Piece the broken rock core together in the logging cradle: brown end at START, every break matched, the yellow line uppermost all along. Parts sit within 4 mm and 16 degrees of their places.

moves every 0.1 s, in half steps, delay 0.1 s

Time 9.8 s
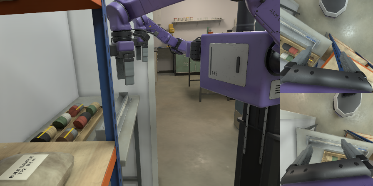C516 R501529533500600500533500406094e561514575 L486532415500600500533500406094e564465387

hold
L510500500
L526500498
L542498493
L557498489
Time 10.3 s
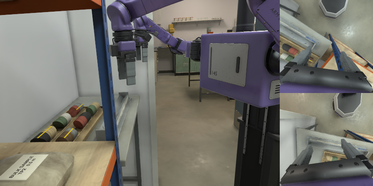C516 R500529533500600500533500406094e561514575 L489532415500600500533500406094e566462386

L565498483
L569498478
L570498470
L571500461
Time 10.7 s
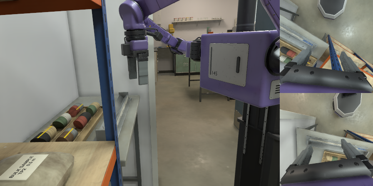C516 R501529533500600500533500406094e561514575 L498532413499600500533500406094e573457383

L575500450
L576500442
L580502434e572476446
L582502426e574484432
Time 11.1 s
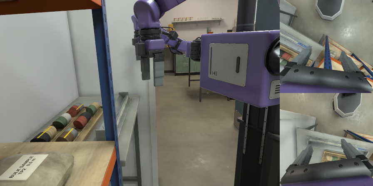C516 R501529533500600500533500406094e561514575 L510532405499600500533500406094e583452377

L582502416e573498407
L578502408e570518384
L578504401e570538367
L577504396e574556359
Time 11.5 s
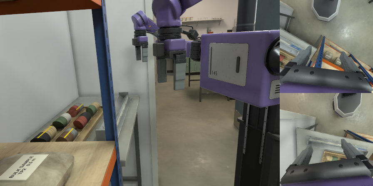C516 R501529533500600500533500406094e562514575 L522532391499600500533501406094e595451363

L576502392e578574361
L575500390e581592366
L575500390e583610374
L574500389e583626387
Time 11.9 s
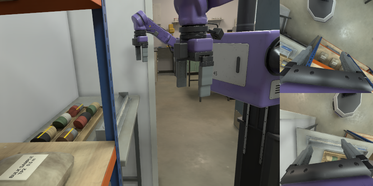C516 R501529533500600500533500406094e562514575 L534532375499600501533501406094e607461341

L574500389e581638401
L574498389e577646419
L573498392e573648437
L571498396e565642456
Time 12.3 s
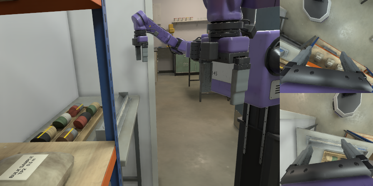C516 R501529533500600500533500406094e561514575 L546532357499600501533501406094e621482323

L567500404e555636471
L566500408e546622485
R500500500 L562502416
L556502422
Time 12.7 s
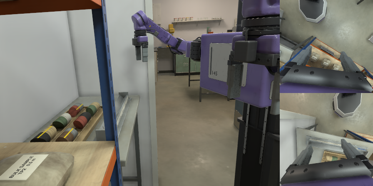C516 R501529533500600500533500406094e561514575 L558532341499600501533501406094e632510317

L550502434
L543502445
L536502455
L524502469
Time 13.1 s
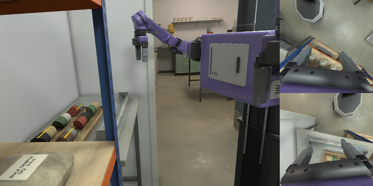C516 R501529532500600500533500406094e561514575 L565532332499600501533501406094e636518318

hold
L505500494
hold
hold
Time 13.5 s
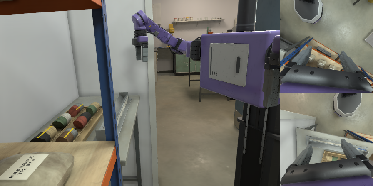C516 R501529533500600500533500406094e561514575 L567532329500600500533500406094e639519319

hold
hold
B505500500
B518500500
B533500500
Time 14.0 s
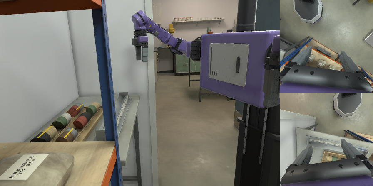C516 R501529532500600500533500406094e561514575 L567532329500600500533500406094e639519318

B546500500
B554500500
B557500500
B554500500
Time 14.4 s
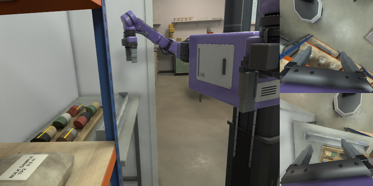C516 R483529526500600500533500406094e544514569 L550532323500600500533500406094e622519312

L506498501 B546500499
B534500499
B519500500
hold
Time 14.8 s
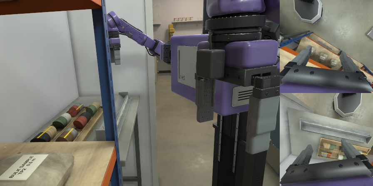C516 R464529520500600500533500406094e525514562 L530533316500600500533500406094e603519306

hold
hold
hold
hold
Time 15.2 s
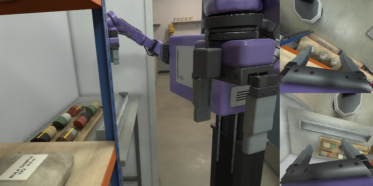C516 R464529520500600500533500406094e524514562 L530532316500600500533500406094e602519305

R493504488500498500500
R495506474501494502500
R491512454500490503500
R483518438501486504500
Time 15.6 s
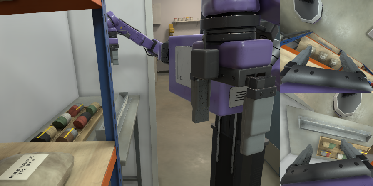C516 R462530517499600500535500406094e521514561 L529532316500600500533500406094e602519305

R475524421501482504500
R473528408500478507495
R473528402500476507500
R474530399500474510496
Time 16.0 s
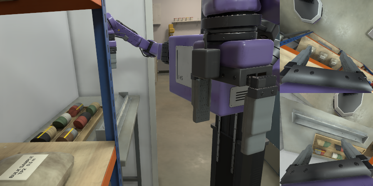C516 R459533507498600501542502409089e515514559 L529532316500600500533500406094e602519305

R471530399500474510500
R468534399500474510496
R468534399502474509500e423496458
R467534397503472510495e421504452
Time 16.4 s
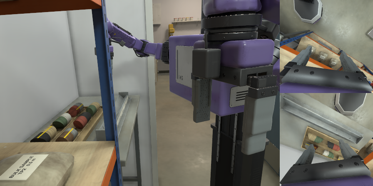C516 R454539489492600501556505417081e500512553 L529532316500600500533500406094e602519305

R467534397503472510500
R467536397503470510495
R468538399503470510500
R468540399503468510495
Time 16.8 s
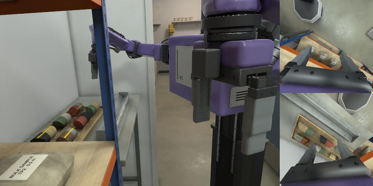C516 R449543475488599502566509426071e491513546 L529532316500600500533500406094e602519305

R465542401504468512500
R463544402504466512500e442528426
R463546405507466512500e444534422
R463550405507464512500e450540420
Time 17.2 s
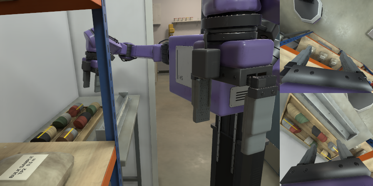C516 R443550459482598502578515439066e480515535 L529532316500600500533500406094e602519305

R464552409508462514500e458540424
R466552413508460514500e464540427
R468554419511460514500e472544433
R469554426511460514500e478544434
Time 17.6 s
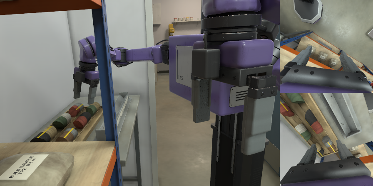C516 R438558444475597502587523457066e472521523 L529532316500600500533500406094e602519305

R468556434512460516500e484546439
R466556443514462515500
R469554453512466513500
R473550461510472513500
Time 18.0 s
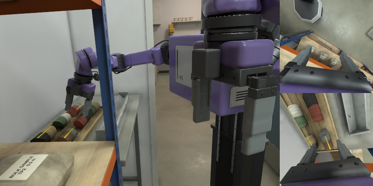C516 R432568432467594503592533481066e468529511 L529532316500600500533500406094e602519305

R475546471507480512500
R480540480
R486528488500496507500e503522490
hold
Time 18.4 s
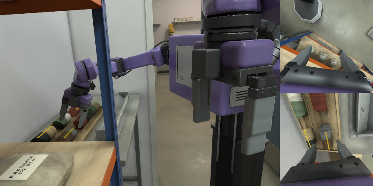C516 R428574427462592503592539492066e468532507 L529532316500600500533500406094e602519305

R496506498500500503500
hold
hold
R498510501
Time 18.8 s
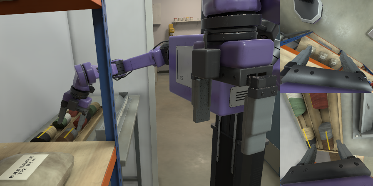C516 R427576427460592503591540492066e468534507 L529532316500600500533500406094e602519305

R495520504
R489532506
R485542506498498501500
R482548506e508524504
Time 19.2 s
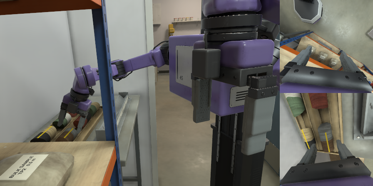C516 R426579427460592503591540493066e468535507 L529532316500600500533500406094e602519305

R481550505e507526500
R482544503500500500500e506524495
R486538501
R487530500
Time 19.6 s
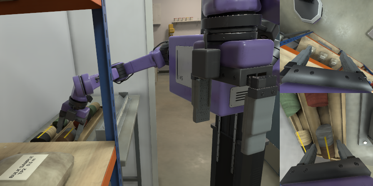C516 R423587428460591502591541493066e470539507 L529532316500600500533500406094e602519305

R490526500
R491516502
R496512501
hold
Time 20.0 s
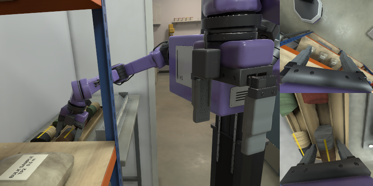C516 R422591428460591502591540493066e470540507 L530532316500600500533500406094e602519305

hold
hold
hold
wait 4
R498502501500500503496
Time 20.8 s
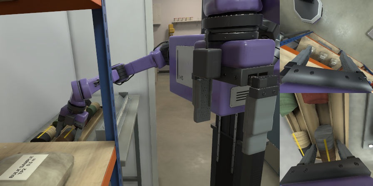C516 R422591428460592502591540493066e470540506 L530532316500600500533500406094e602519305

R500500500500500503492
R500496500
hold
R498496501500500500500
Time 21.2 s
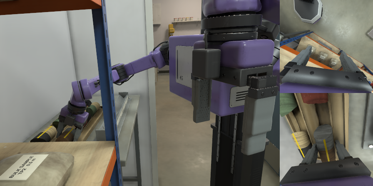C516 R422591428459591502591541493058e470540507 L529532316500600500533500406094e602519305

hold
hold
hold
hold
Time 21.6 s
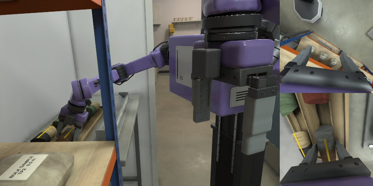C516 R422590428459591502591541493058e470540507 L529532316500600500533500406094e602519305

R500500500500500500460
R498500501500500500460
R498500501500500500460
R498500501500500500490
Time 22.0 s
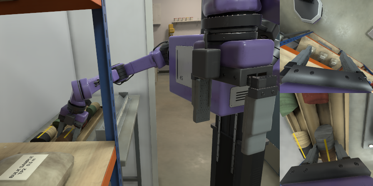C516 R422590428460591502591541493051e470540507 L530532316500600500533500406094e602519305

R498500501500500500490
R498500501500500500490
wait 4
R498498501
R500496500
R500492500
R501486502500500500500
R503482500499500498500
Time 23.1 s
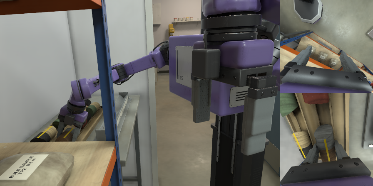C516 R421590428460592502591540493051e470540507 L529532316500600500533500406094e602519305

R504480499
R504482499500500497500
R504484499
hold
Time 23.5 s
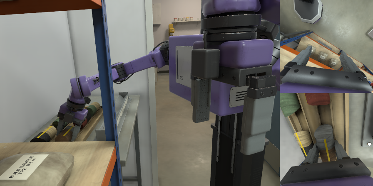C516 R422588428461592502592539493051e469538507 L529532316500600500533500406094e602519305

hold
hold
hold
hold
R503486500500500497500
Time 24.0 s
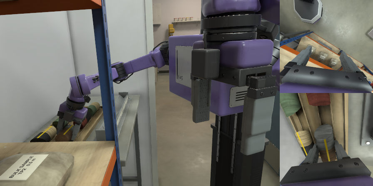C516 R422587428461592502592539493051e469538507 L529532316500600500533500406094e602519305

R508474501500500493500e500496503
R520458507498500487500
R534448512498500481500
R553440520499500476500
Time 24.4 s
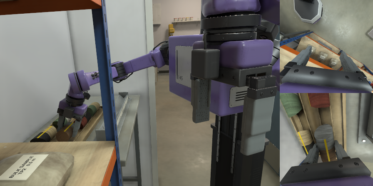C516 R424583428466594502594534493051e469537507 L529532316500600500533500406094e602519305

R568440526499500473500e498468524
R580446532501498472500
R588458534500498470500
R592470538500498470500
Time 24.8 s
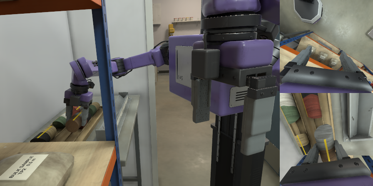C516 R434575432479598501598521493051e469533511 L529532316500600500533500406094e602519305

R593484543499500468500e515482549
R594498544500500467500e518496547
R593512543499500466500e521502547
R583526537500500470500
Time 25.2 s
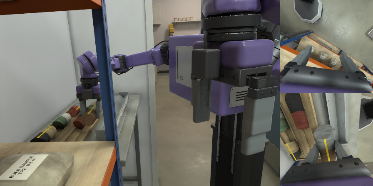C516 R449573438496600500600504493051e471529519 L529532316500600500533500406094e602519305

R567534529499500476500
R547538522501498484500
R528536514
R515526506
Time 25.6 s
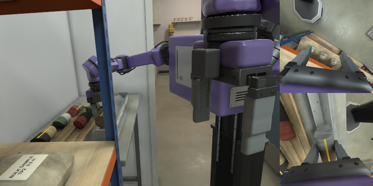C516 R459578443508600499599492494051e474531524 L529532316500600500533500406094e602519305

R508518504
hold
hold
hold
